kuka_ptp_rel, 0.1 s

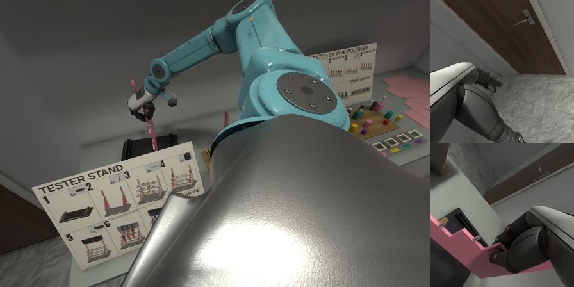R joints 102 77 -132 84 115 -21 -48, 467 -509 225, 13 -21 -97, 83 55 -1, 0, tips 16 38 124, 23 53 126, 5 54 125. L joints 76 45 -37 120 63 -114 53, 443 235 521, 0 0 -100, -100 0 0, 96, tips 15 12 123, 21 -106 124, 4 -106 125. Torso joints 466. Base. Head -71 50. Camera 52 -73 720, 21 -61 -76, -95 -32 0

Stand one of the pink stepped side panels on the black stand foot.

R: PTP_REL {A1 -1.63, A2 -1.89, A3 1.60, A4 -0.59, A5 -3.63, A6 0.43, A7 5.20}
L: PTP_REL {A1 0.43, A2 -0.18, A3 0.04, A4 -0.22, A5 0.16, A6 -0.29, A7 -0.03}
SET_torso({t1 -2.3})
